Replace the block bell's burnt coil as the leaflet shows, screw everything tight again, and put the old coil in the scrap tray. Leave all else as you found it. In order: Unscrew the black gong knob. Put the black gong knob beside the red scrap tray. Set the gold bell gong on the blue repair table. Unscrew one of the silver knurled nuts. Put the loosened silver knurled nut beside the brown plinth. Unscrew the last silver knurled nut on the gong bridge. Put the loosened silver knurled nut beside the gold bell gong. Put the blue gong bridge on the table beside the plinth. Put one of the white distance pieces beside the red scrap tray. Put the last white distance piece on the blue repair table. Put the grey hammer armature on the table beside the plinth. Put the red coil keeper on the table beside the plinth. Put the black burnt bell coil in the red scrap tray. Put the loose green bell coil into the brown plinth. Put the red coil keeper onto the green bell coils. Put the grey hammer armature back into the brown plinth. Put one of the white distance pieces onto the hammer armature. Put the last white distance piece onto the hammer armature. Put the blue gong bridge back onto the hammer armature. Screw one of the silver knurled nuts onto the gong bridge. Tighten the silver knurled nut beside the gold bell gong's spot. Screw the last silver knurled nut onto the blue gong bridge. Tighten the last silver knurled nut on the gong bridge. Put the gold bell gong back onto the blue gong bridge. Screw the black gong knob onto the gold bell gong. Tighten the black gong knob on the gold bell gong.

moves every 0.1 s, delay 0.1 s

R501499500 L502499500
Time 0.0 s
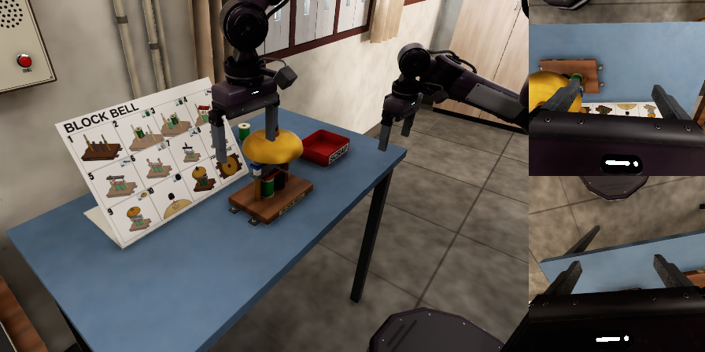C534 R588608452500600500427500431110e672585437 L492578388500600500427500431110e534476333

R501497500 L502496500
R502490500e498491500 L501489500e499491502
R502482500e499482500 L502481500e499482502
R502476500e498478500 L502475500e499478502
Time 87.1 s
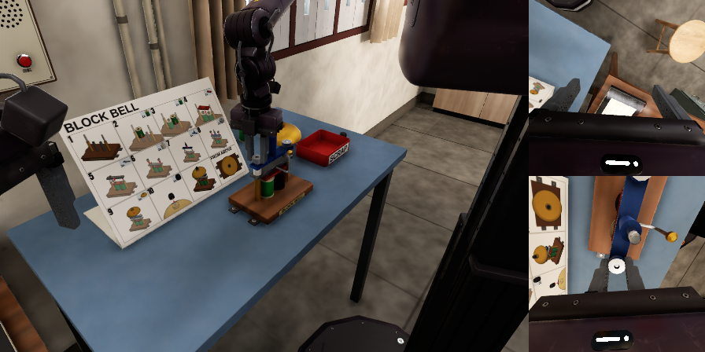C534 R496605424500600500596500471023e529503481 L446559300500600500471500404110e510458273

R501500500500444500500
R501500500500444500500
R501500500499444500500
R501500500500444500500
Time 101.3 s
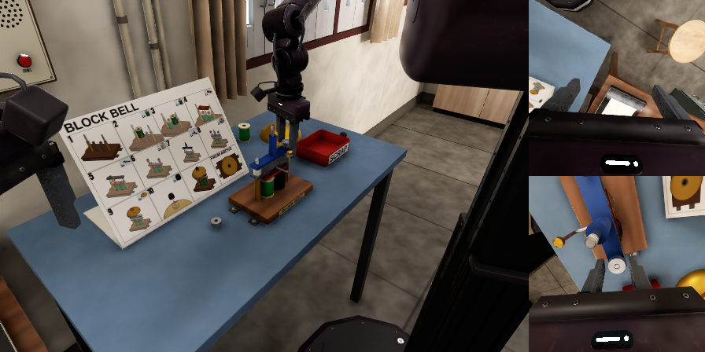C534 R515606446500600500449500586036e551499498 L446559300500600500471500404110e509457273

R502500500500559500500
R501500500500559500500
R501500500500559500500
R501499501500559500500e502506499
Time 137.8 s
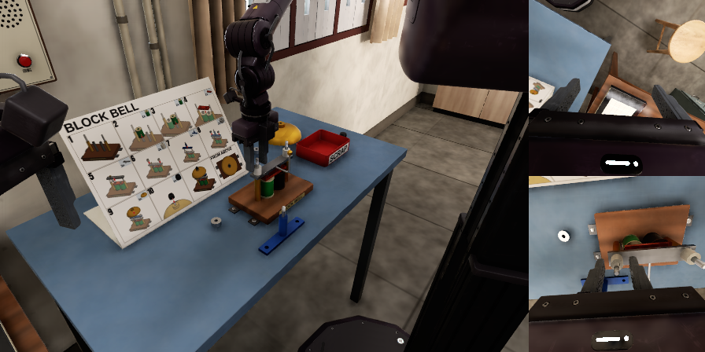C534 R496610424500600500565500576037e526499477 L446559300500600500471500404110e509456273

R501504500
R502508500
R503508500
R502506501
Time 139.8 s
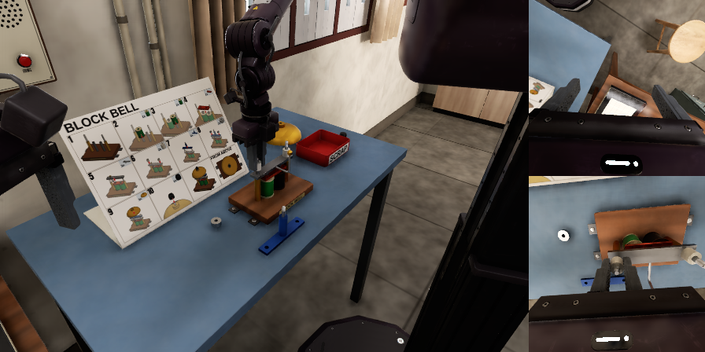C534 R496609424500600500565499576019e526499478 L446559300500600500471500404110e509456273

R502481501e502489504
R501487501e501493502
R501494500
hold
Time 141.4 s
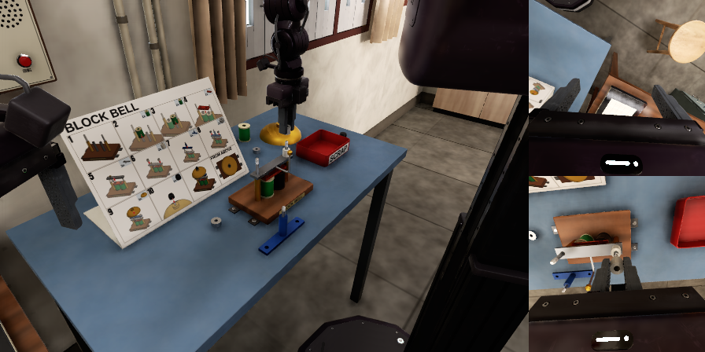C534 R516597449500600500565500576019e554490500 L446559300501600500471500404110e510457273

R529528532e540517511
R524536526
R518543519e513519501
R511549511
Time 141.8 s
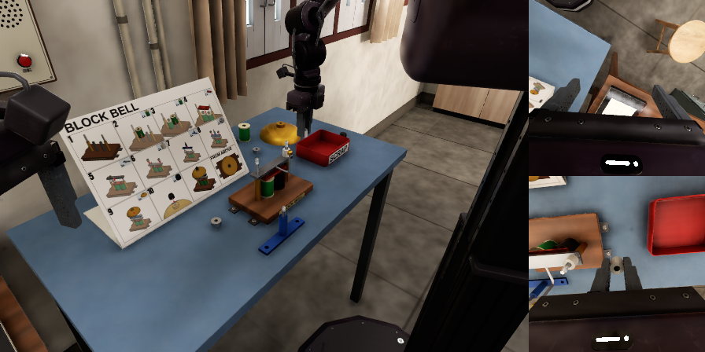C534 R529609463501600500565500576019e571496506 L446559300500600500471500404110e509456273

R506550506
R502546502
R501536500
R501523500
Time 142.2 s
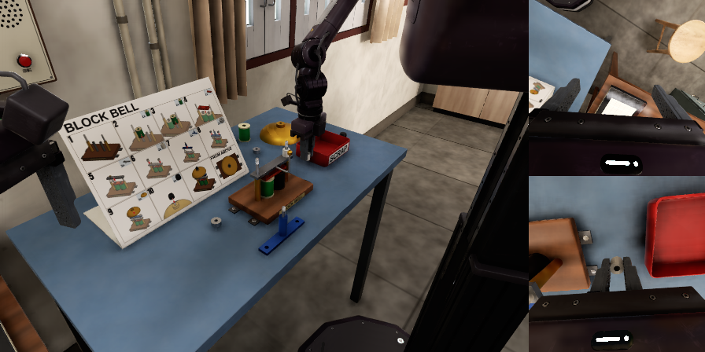C534 R531631466501600500565499576019e568506503 L446559300500600500471500404110e509457274

R502514500
R502510500e501510497
R500507500500500501518
hold
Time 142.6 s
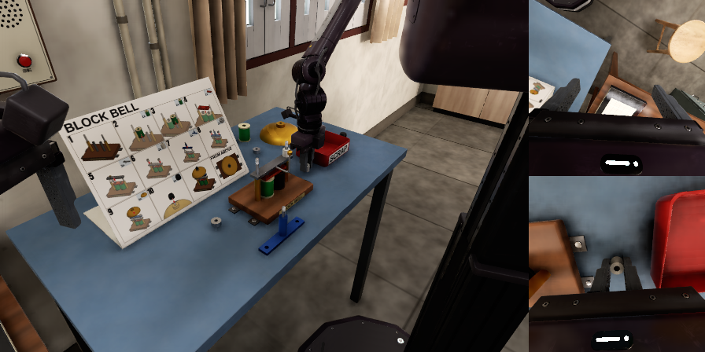C534 R532639466500600500565500576019e566512501 L446559300500600500471500404110e509456273

hold
hold
hold
hold
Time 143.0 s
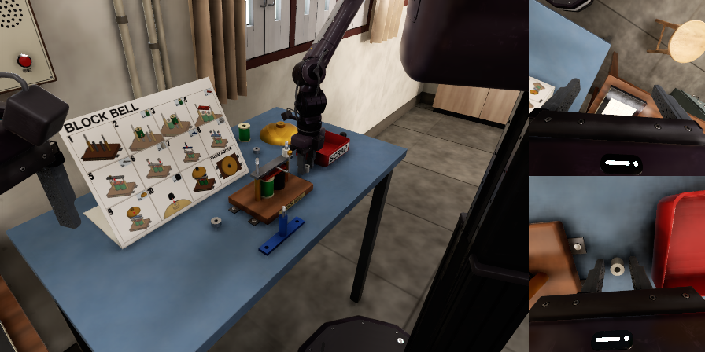C534 R531640466500600500565500576037e566512501 L446559300500600500471500404110e509456274

hold
hold
hold
hold
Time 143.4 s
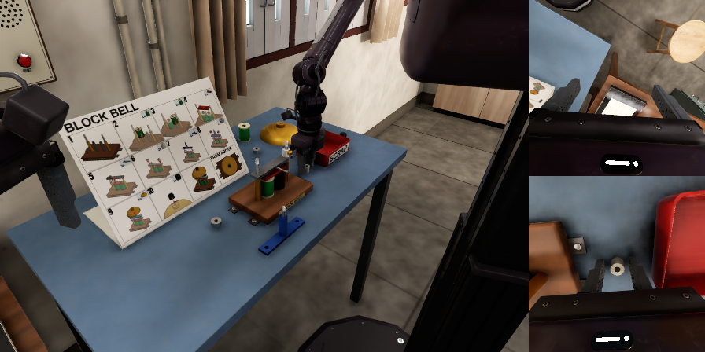C534 R531640466500600500565500576037e566512501 L446559300500600500471500404110e509456273

hold
hold
R501500499
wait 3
R501487500
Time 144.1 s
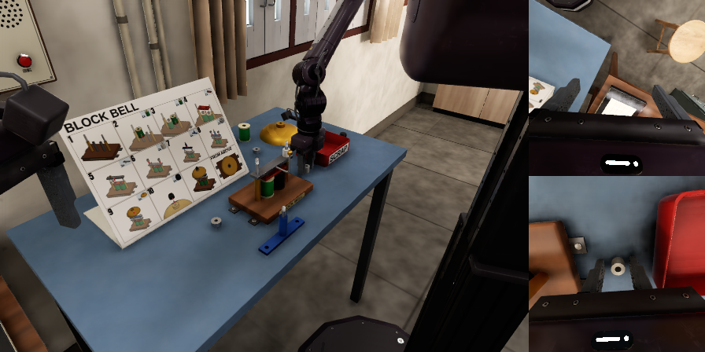C534 R531640466500600500565500576037e566512501 L446559300500600500471500404110e509456273

R501473500
R500461499
R501454497
R497451494
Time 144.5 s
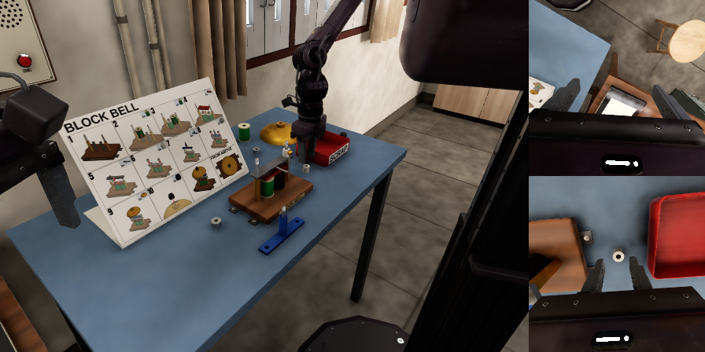C534 R531627466500600500565500576037e571507504 L446559300500600500471500404110e509456273

R493452490
R488456485
R483461480e480490498
R480469477e469492494
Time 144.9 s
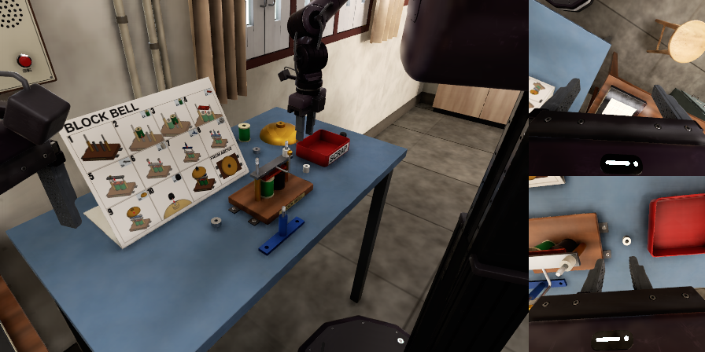C534 R527606460499600500565500576037e574500506 L446559300500600500471500404110e509456274

R479478476
R481488476
R483497478
R488511484
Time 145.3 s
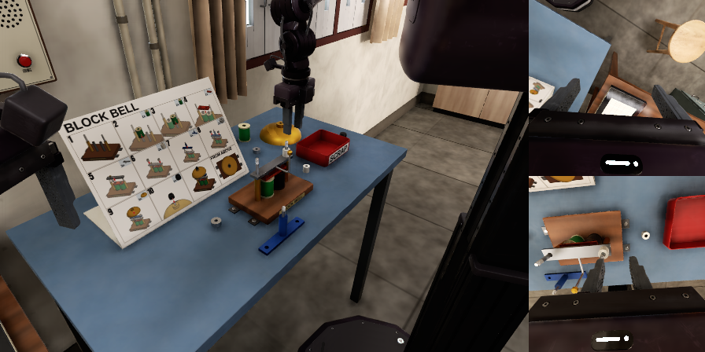C534 R518598450500600500565500576037e561498503 L446559300500600500471500404110e509456274

R493523490
R498525495
R500520498
R501511500
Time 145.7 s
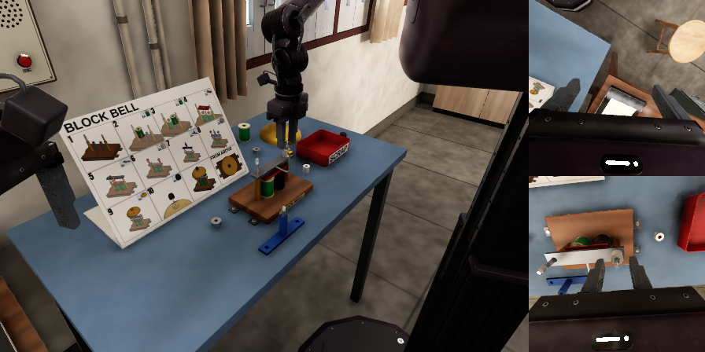C534 R515607446500600500565500576037e553503499 L446559300500600500471500404110e509456273

hold
hold
hold
hold
R501505501
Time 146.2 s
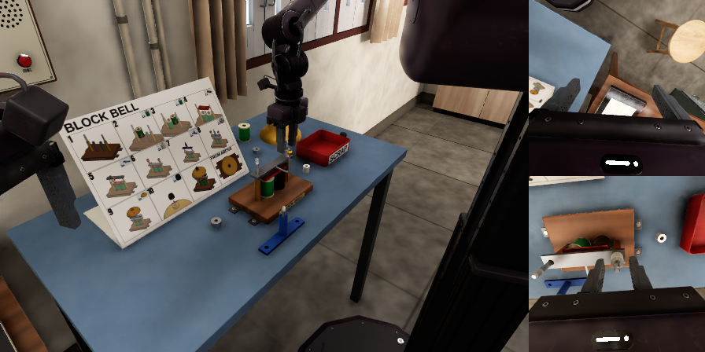C534 R515609446500600500565500576037e553504498 L446559300500600500471500404110e509456273

R501509502
R502508502
R501506501
hold
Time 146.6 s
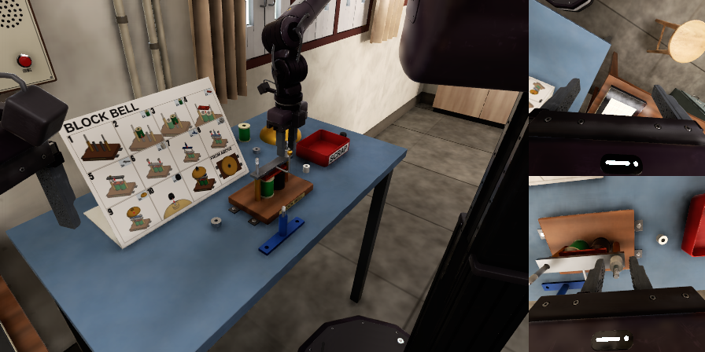C534 R515612446500600500565500576037e553506498 L446559300500600500471500404110e509456273

hold
R501499500500500500473
hold
R501500501
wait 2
